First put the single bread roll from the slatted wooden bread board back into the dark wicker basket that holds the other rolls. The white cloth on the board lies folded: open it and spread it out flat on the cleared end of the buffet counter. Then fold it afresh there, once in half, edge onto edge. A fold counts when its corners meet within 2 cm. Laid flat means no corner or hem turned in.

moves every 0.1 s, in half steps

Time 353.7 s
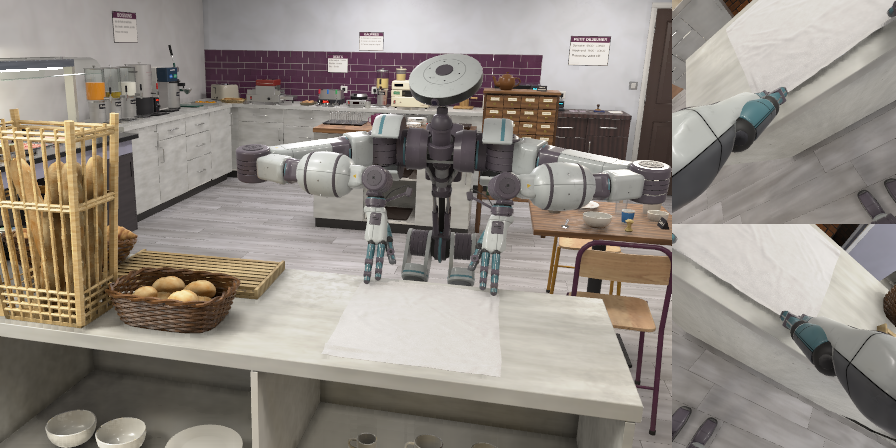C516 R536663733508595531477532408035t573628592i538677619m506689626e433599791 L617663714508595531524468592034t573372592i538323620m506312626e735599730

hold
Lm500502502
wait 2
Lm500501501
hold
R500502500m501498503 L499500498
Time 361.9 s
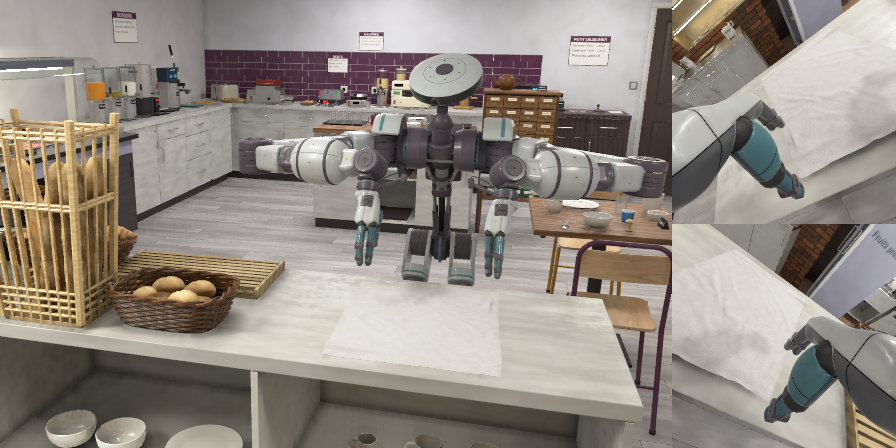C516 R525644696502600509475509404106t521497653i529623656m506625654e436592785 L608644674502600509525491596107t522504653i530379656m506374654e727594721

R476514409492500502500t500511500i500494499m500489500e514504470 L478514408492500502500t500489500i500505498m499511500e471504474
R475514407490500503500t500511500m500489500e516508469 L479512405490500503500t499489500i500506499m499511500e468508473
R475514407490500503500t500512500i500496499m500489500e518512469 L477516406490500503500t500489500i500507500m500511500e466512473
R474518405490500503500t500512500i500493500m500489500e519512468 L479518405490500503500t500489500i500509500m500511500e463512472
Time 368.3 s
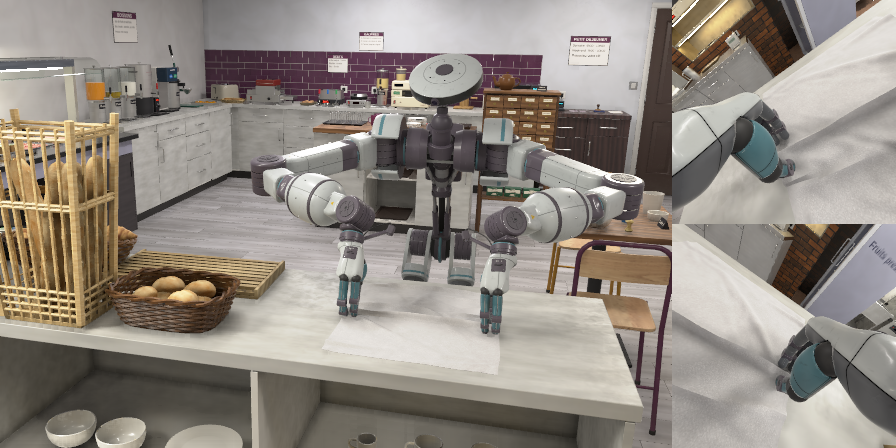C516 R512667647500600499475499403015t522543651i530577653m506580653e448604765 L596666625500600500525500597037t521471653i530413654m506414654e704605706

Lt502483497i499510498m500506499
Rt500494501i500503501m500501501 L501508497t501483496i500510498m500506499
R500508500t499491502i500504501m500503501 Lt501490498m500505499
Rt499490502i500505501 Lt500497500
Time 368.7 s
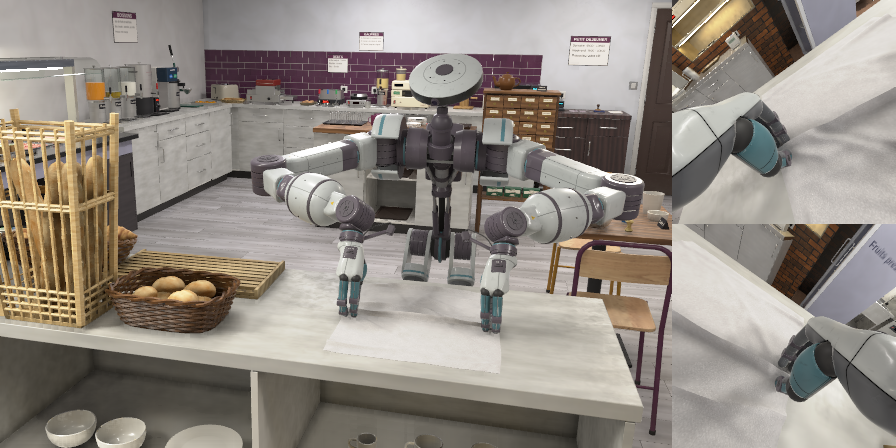C516 R512667647500600499475499403017t522542652i530579654m506580654e448604765 L596667625500600500525500597011t523454650i530423653m506420653e705605706

Rt499491502m500503501 Lt499503502i500500501
Rt500491501i500503501m500503501 Lt499506502i500498501m500500501
R498508501t500491501i500503501 L499506498t499506502
Rt500492501 Li500497501m500501501
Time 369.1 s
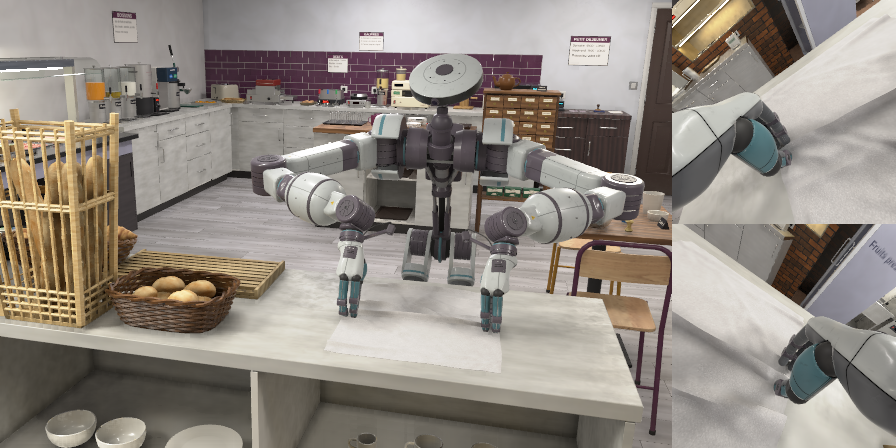C516 R512666647500600499475499403029t522533653i530583655m506583654e448604765 L596667625500600500525501597011t522455651i530425653m506422653e704605706

Rt500500501i500499500m500498500 Lt500505501
Rt500506499i500497499m500498499 Lt500506502m500499501
R500508500t501513497i500492498m500496499 Lt500508502i500496502m500497501
Rt501519495i500488497m500495498 Lt499508502m500496501
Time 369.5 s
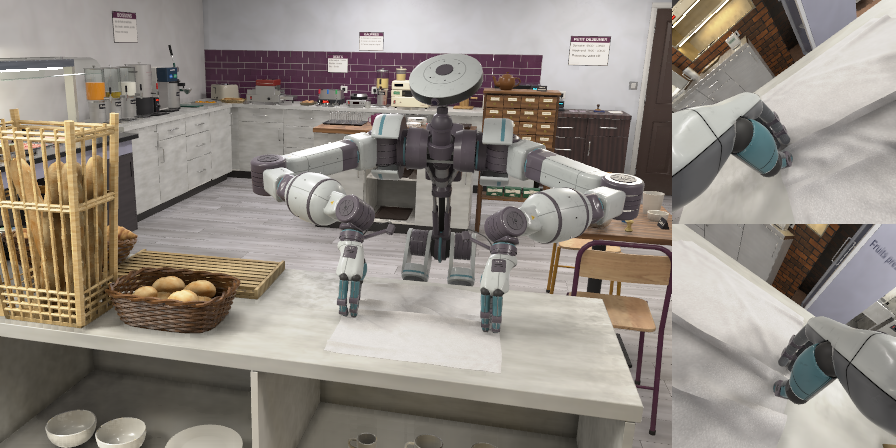C516 R512666647500600499475500403024t522536653i530580654m506581654e448604765 L596666625500600500525501597015t522458652i530423654m506422654e704605706

Rt501517496 L500508500t499505501i500499501m500499500
Ri500494498m500497499 L500508500m500501500
R499504498t500506499i500496499m500497500 Lt500503501
R499504498t500503500 L500506500
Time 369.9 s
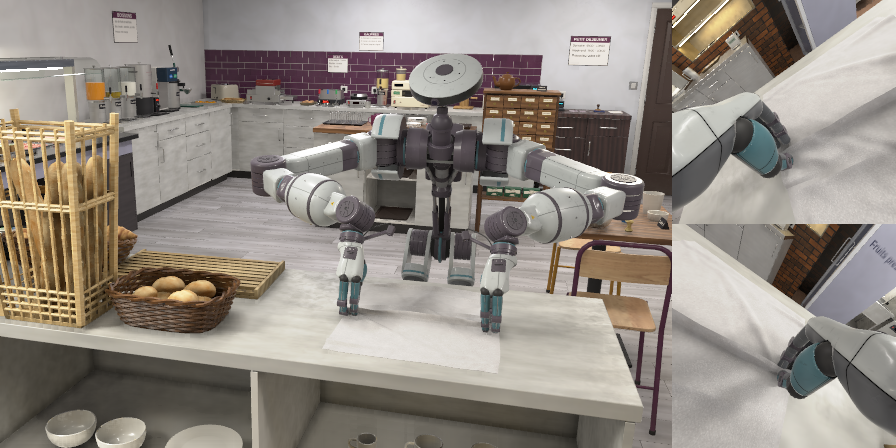C516 R512667647500600499475499403001t523552649i530571651m506576652e448604765 L596666624500600500525501597018t522461653i530423654m506421654e704605706

R500506500t500501500i500498500
Rt500499501i500499501m500499501 Lt500503501i500498500
Rt500496501i500501501m500500501 Lt500504501
R500508500t499494502i500502501m500501501
Ri500502501m500501501 Lt500500501i500502500m500502500
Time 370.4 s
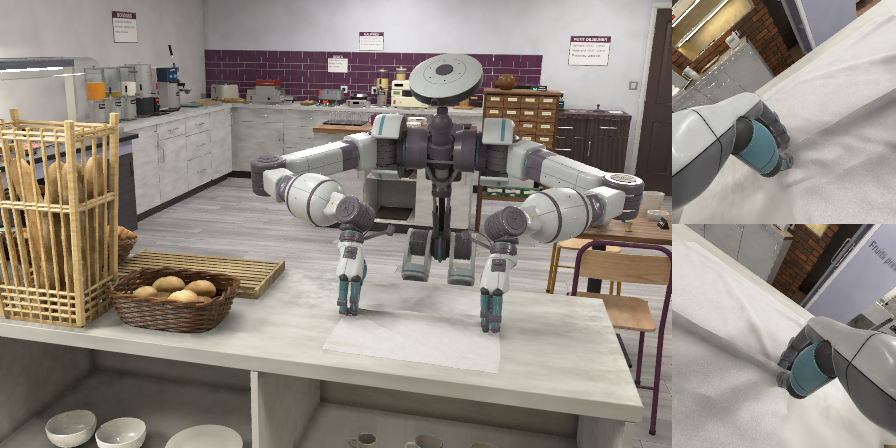C516 R512667647500600499475499403003t522549650i530570652m506574653e448604766 L596666624500600500525500597019t522461653i530421654m506422654e704605706

Lt500497500m500501500
Ri500502501 Lt501490497i500507498m500503499
R499508498 Lt501483495i500511497m500506498
Rt500500501i500500501m500499501 Lt502483495i500510497
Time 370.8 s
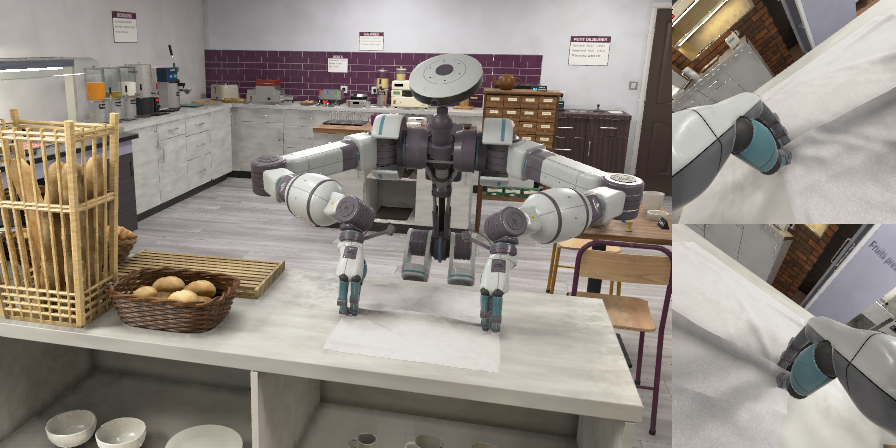C516 R512667647500600499475499403005t522547651i530571653m506574653e448604766 L596667625500600500525500597001t522449650i530430652m506427653e704605706

Rt501506499i500497500m500498500
Rt501512496i500493498m500496499 L500504500t501492497i500505498m500502499
R500508500m500496499 Lm500502500
Rt500506498i500496499 L499506498t501493498i500506499
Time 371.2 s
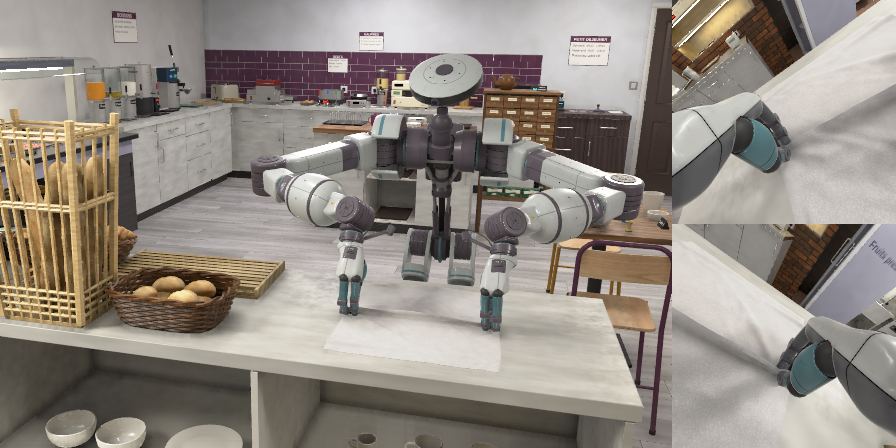C516 R512667647500600499475499403000t522551650i530569653m506571653e448604766 L596667625500600500525500597000t522448650i530429652m506429652e705605706

Rt500502500i500498500m500500501 Lt501494498i500505499
R500508500t500501500i500499500 Lt500495498
Rt500499501 Lt500496499
Rt501502500i500498500 L500508500t501493498i500505498m500501500
Rt501507498i500494499m500498500 Lt501491497i499507498m500502500
Rt502511496i500492497m500497499 Lt501490497
Rt502513496i499491497m500496499
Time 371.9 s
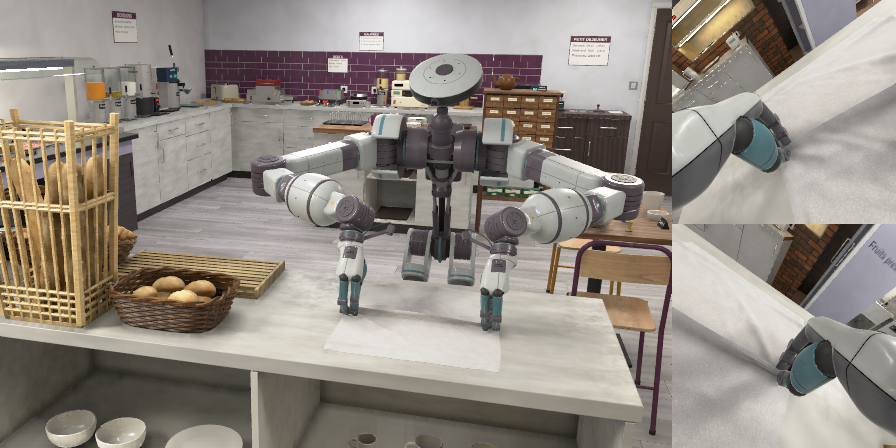C516 R512667647500600499475499403000t522551651i530568654m506569653e448604766 L596667625500600499525501597000t522448650i529430653m506432652e705605706

R500508500m500497499 L501508497i500508498m500501500
Rt502513496i499491497 Lt502489496i500509497m500502499
Rt502513495i500490496m500498499 L501506497
Ri500489496 Li500509497
Rt502513495 Lm500501500
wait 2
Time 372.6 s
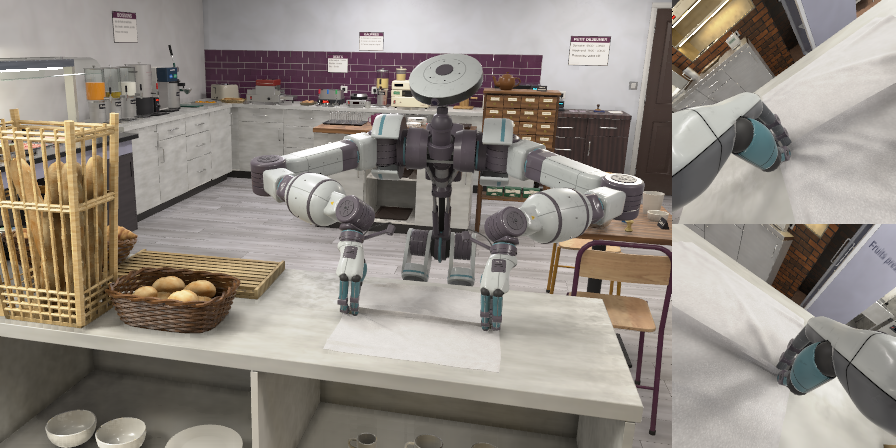C516 R512667647500600499475499403000t521552651i530569654m506566652e448604766 L596666625500600499525501597000t522448651i530430653m506433652e705605706

R499494498 L499494498
R499480498 L499480498
R501468497 L499466498t502488496
R502462499 L500462500
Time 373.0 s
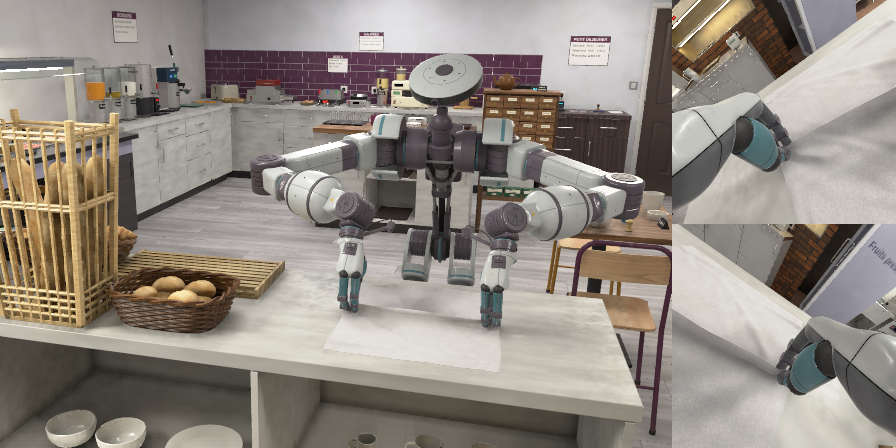C516 R512663647500600499475499403000t521552651i530569654m506566652e448603766 L596663624500600500525500597000t522448651i530430654m506433652e705604706

R501462502 L501462502m500501500
R500464500 L500466500i499510497
R501468497e499480498 L497468499
R501472497 L497472499m500502499e499482498
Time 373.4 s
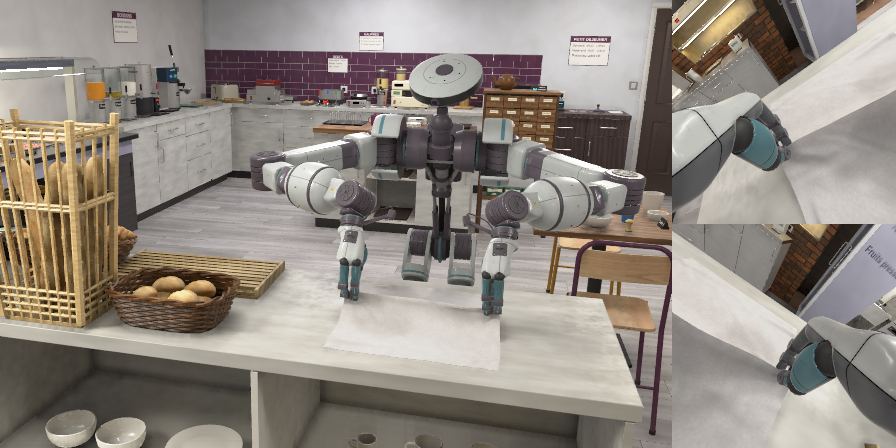C516 R512655647500600499475499403000t521552651i530569654m506566652e447599765 L596655624500600500525500597000t521448651i530430654m506434652e705601706

R500484500 L500484500t502487495i500511496
R501492502
L501502502
hold
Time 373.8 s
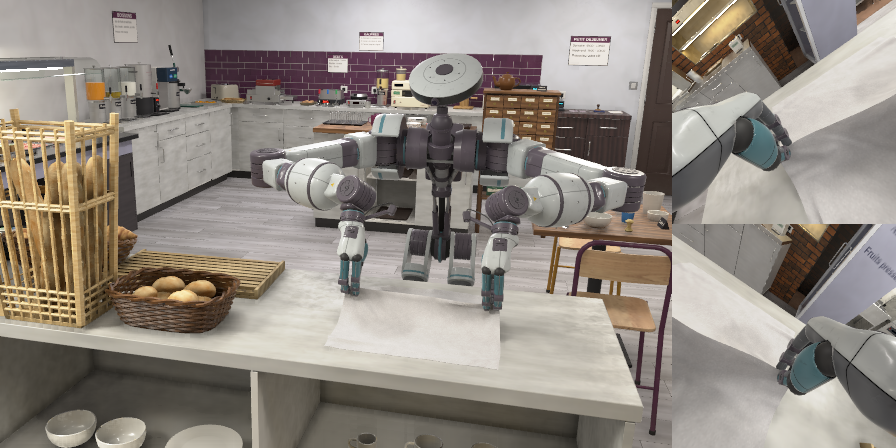C516 R512653647500600499475499403000t521552651i530569654m506566652e448598765 L596653625500600500525500597000t521448651i530430654m506434652e705600706

hold
hold
R500500500
R500492500 L500490500
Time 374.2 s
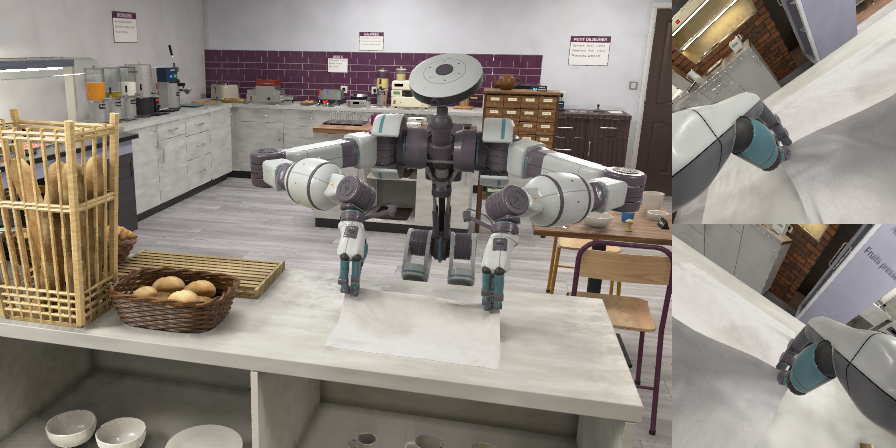C516 R512653647500600499475499403000t521552651i530569654m506566652e448598765 L596653625500600500525500597000t522448651i530430654m506434652e705600706

R501474502 L500474500
R501452502 L499454503
R500436504 L501438506
R501430506e500466500 L501426506e501466497
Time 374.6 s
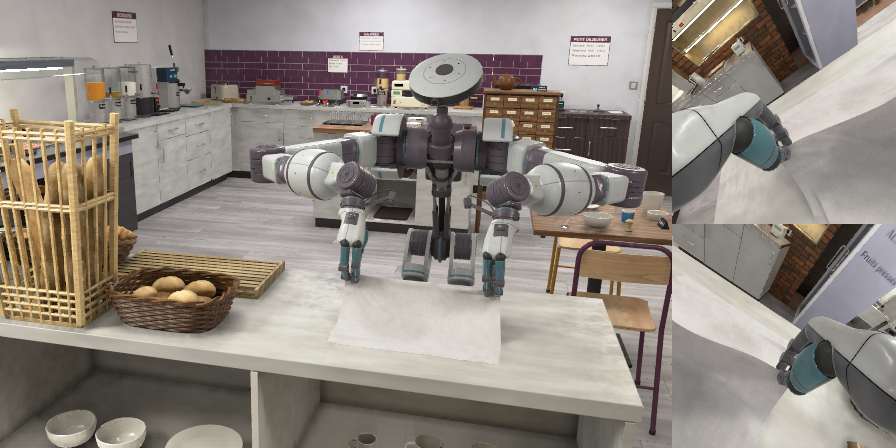C516 R512642647500600499475499403000t521552651i530569654m506566652e447595765 L596642625500600500525500597000t522448651i530430654m506434652e705597706

R503426505e499462498 L501424506e503462501
R503424505e501464497 L503424505e497466499
R502424504e504466498 L502426504e496468497
R500424504503500501500e504466498 L501424506e494468496
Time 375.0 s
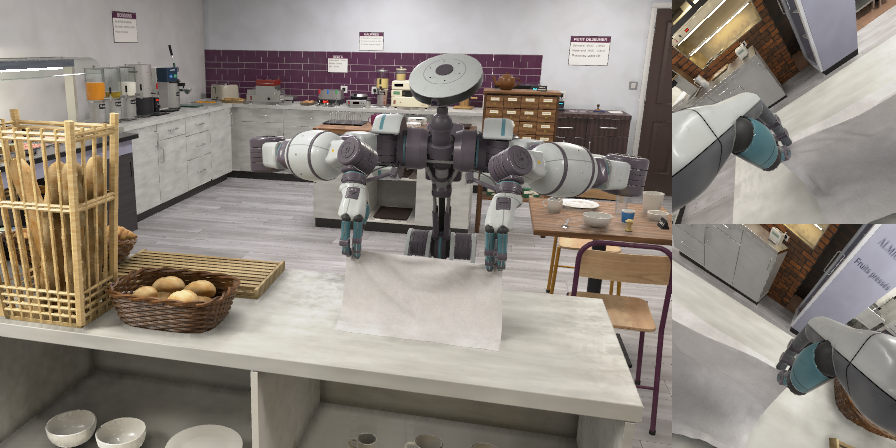C516 R512626648500600499475499403000t521552651i530569654m506566652e447587765 L597626627500600500525500597000t522448651i530430654m506434652e705589705

R502424508e504466498 L501424511e497468499
R505426518e501466502 L505426518e502466504
R508432529502500499500e497468508 L507432528502500499500
R511440544e492472515 L510440542
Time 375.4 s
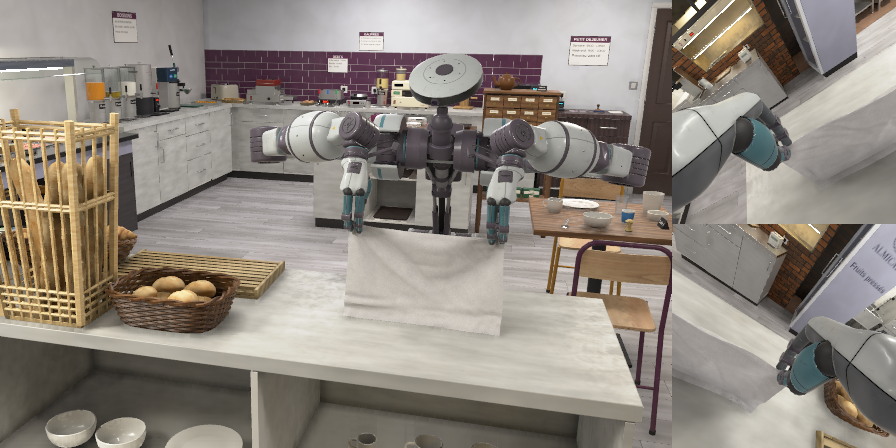C516 R514611653500600500475500403000t521552651i530569654m506566652e447580766 L598611631500600500525500597000t522447651i530430654m506434652e706582706

R514452558504500500500e487476522 L514452558504500498500
R518464570506500499500e484482526 L518464570506500499500
R518478576e483484529 L521478577
R521490581506500499500 L521490581506500499500
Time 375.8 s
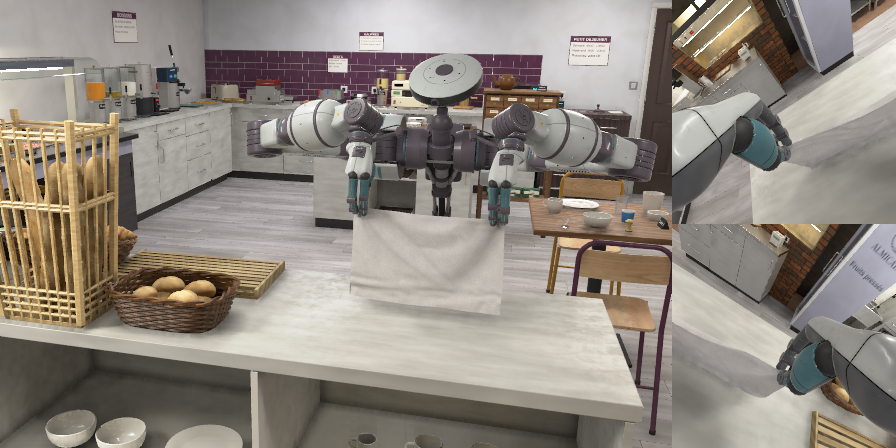C516 R517604668501600502475502403000t521552651i530569654m506566652e444576772 L602604647500600502525498597000t522447651i530430654m506434652e712579710

R521492581506500499500 L521492581506500499500
R521494581506500499500 L519494582505500497500
R519496582506500499500 L521496581507500496500e530492523
R519494582508500498500 L519494582508500498500e531488525
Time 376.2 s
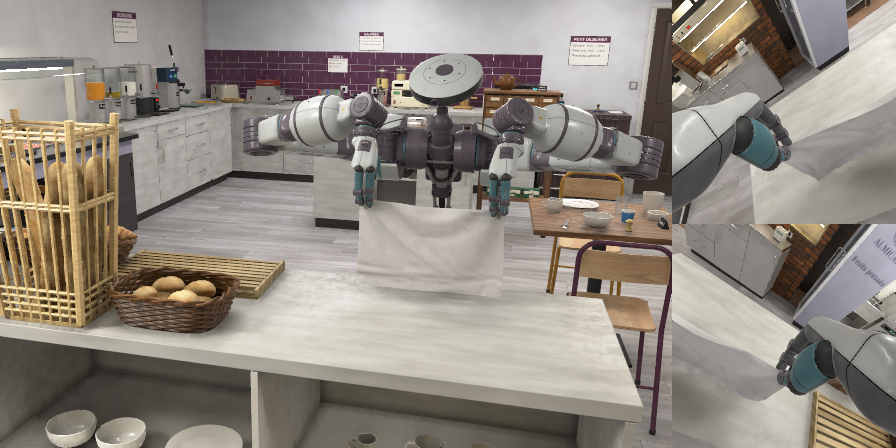C516 R522603686501600505475506403000t521552651i530569654m506566652e440575778 L606603664502600506525494597000t522447651i530431654m506434652e719579715

R521492581 L521492581506500499500e528492524
R522496579506500499500e488490524 L519496578506500499500e528492524
R518496570506500499500e489490523 L518496570506500499500e523492519
R513496556506500499500e491492518 L515496555
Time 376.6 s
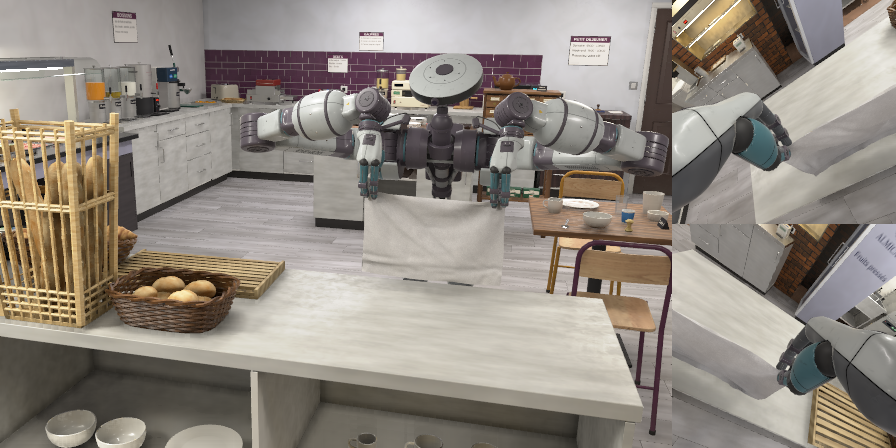C516 R526602702502600508475509404000t521552651i530569654m506566652e437573784 L610602680502600508525492596000t522447651i530431654m506434652e725576721

R510500542e497496511 L510500542505500497500
R507496523504500498500 L506498524
R503502510 L503502510
R500500500
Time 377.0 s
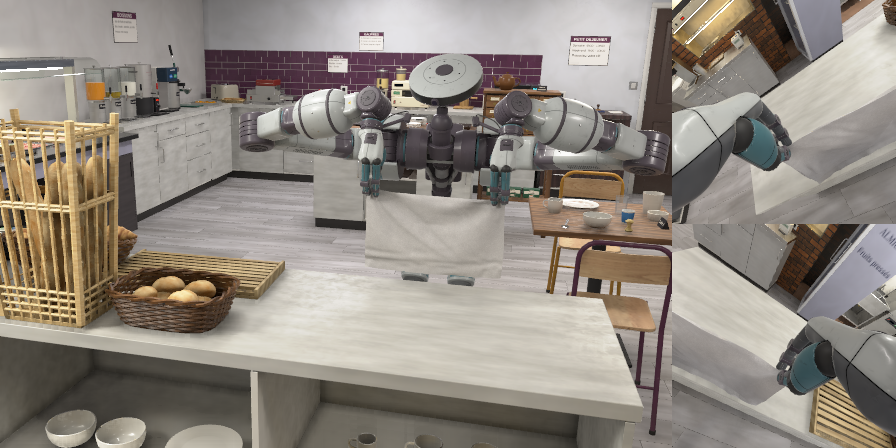C516 R527601707503599510475510404000t521552651i530569654m506566652e437572786 L612601685503599510525490596000t522447651i530431654m506434652e727576722

hold
hold
hold
hold
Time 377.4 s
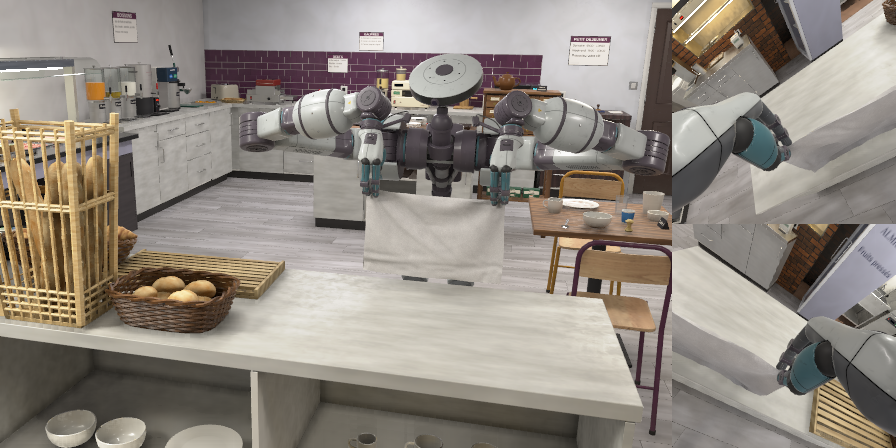C516 R527601707503599510475511404000t521552651i530569654m506566652e437572786 L612601685503599510525490596000t522447651i530431654m506434652e727576722

hold
hold
hold
hold
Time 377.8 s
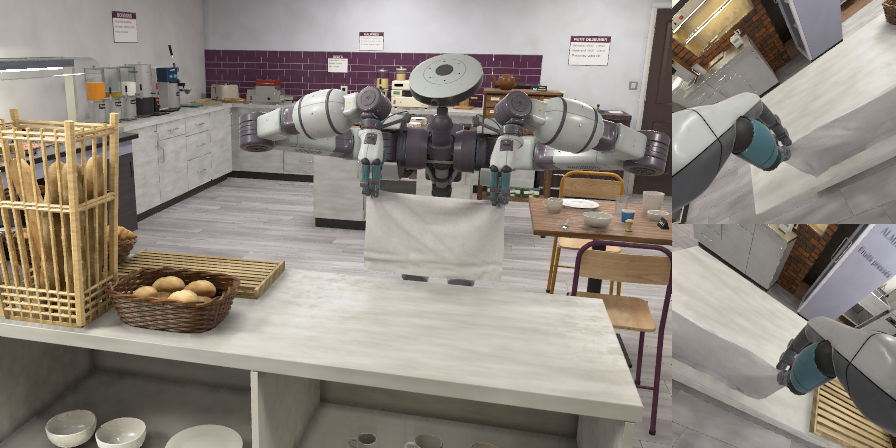C516 R527601707503599510475511404000t521552651i530569654m506566652e437572786 L612601685503599510525489596000t522447651i530431654m506434652e727576722

hold
hold
hold
hold
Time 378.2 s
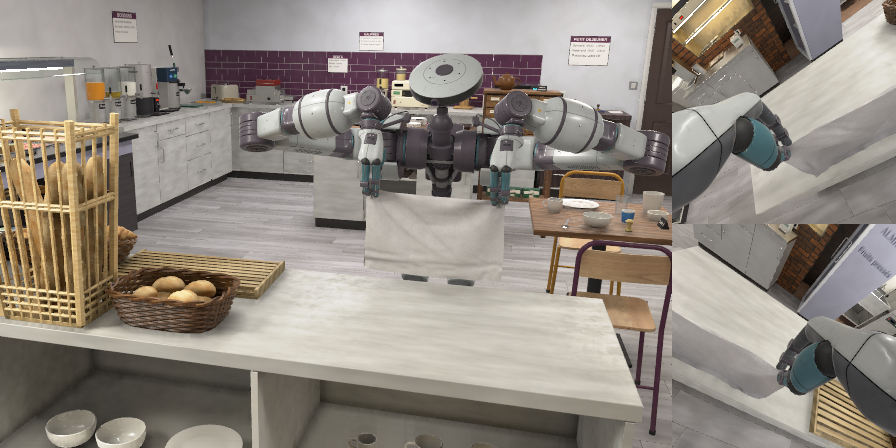C516 R527601707503599510475511404000t521552651i530569654m506566652e437572786 L612601685503599510525489596000t522447651i530431654m506434652e727576722

hold
hold
hold
hold
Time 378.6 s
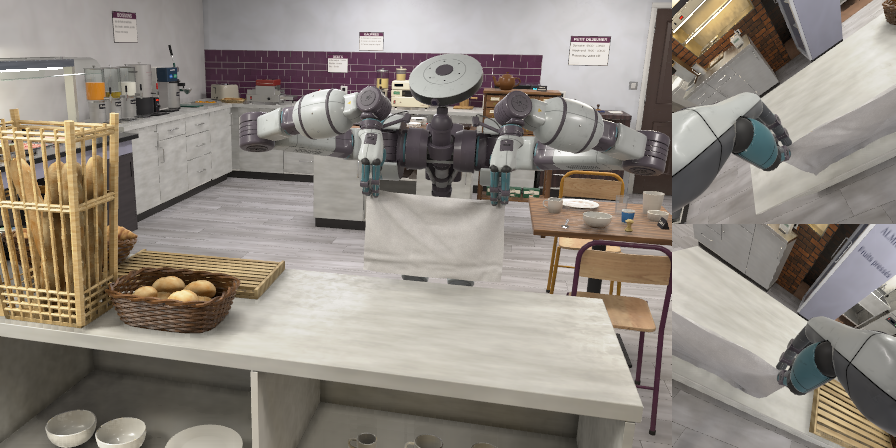C516 R527601707503599510475511404000t521552651i530569654m506566652e437572786 L612601685503599510525489596000t522447651i530431654m506434652e727576722

hold
hold
hold
hold
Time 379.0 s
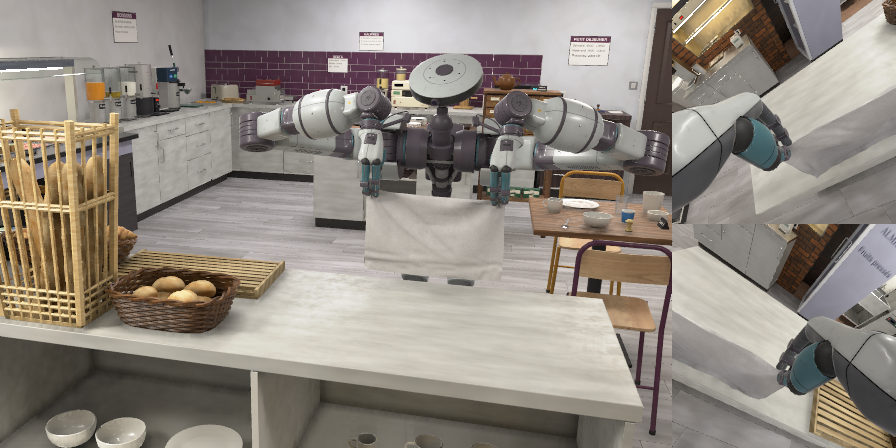C516 R527601707503599510475511404000t521552651i530569654m506566652e437572786 L612601685503599510525489596000t522447651i530431654m506434652e727576722

hold
hold
hold
hold
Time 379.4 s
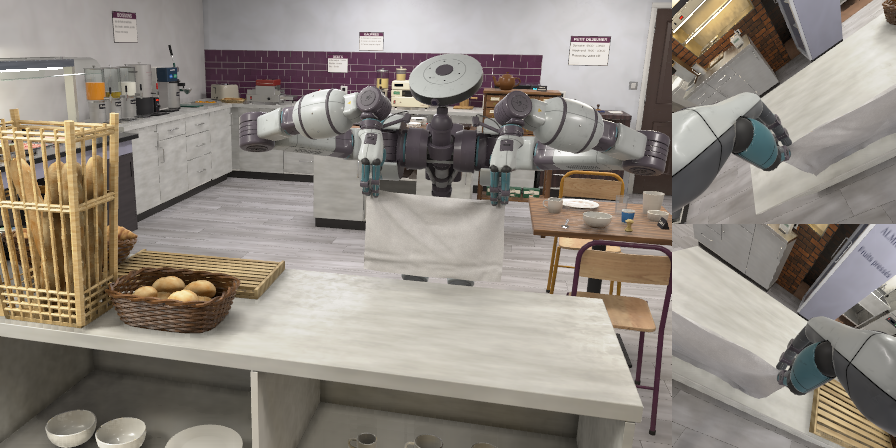C516 R527601707503599510475511404000t521552651i530569654m506566652e437572786 L612601685503599510525489596000t522447651i530431654m506434652e727576722

hold
hold
hold
R505502518502500499500 L505502518503500501500
R510502537504500500500 L510504537504500500500
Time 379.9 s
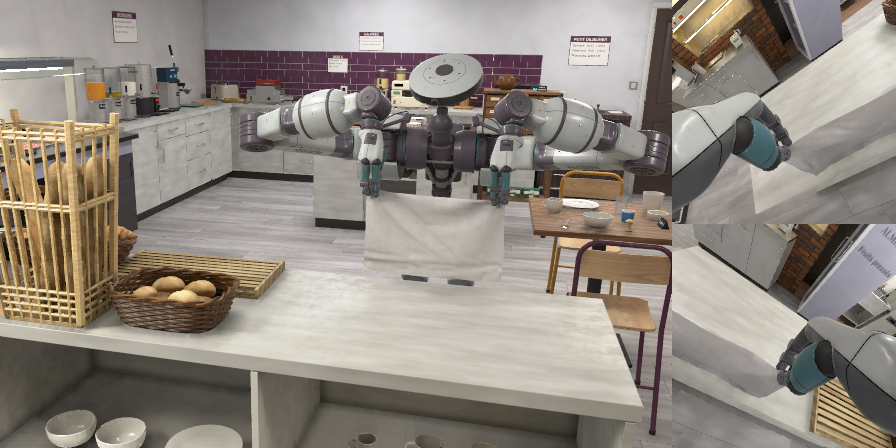C516 R527601707503599511475511404000t521552651i530569654m506566652e436573786 L612601685503599510525489596000t522447651i530431654m506434652e727576723

R513504552506500499500 L513504552506500499500
R515506555506500499500 L514504554506500499500
R512518550508500498500 L512516550508500498500
R509528540508500498500e494500514 L509530540508500498500
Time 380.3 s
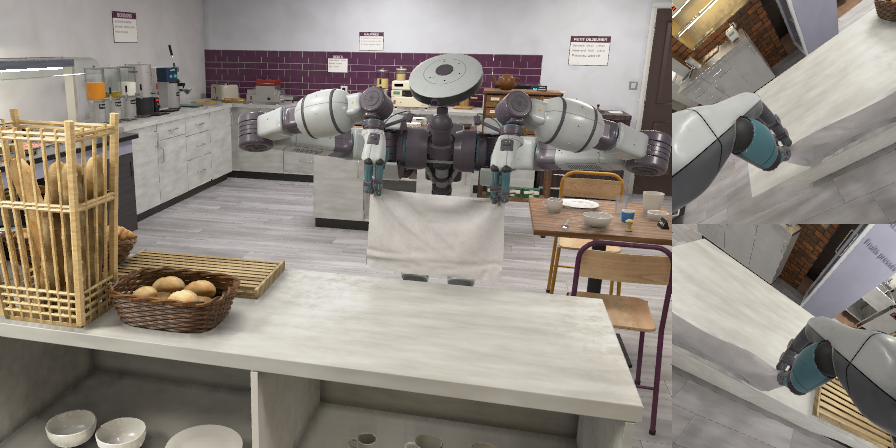C516 R531603719504599515475515404000t521552651i530569654m506566652e435573789 L615603697503599515525485596000t522447651i530431654m506434652e730577726

R506540526508500498500e494508510 L506542526508500498500
R504546512 L504546512e508510507
R500550500504500500500 L500548500504500498500
R498550492504500500500 L498550492504502498500
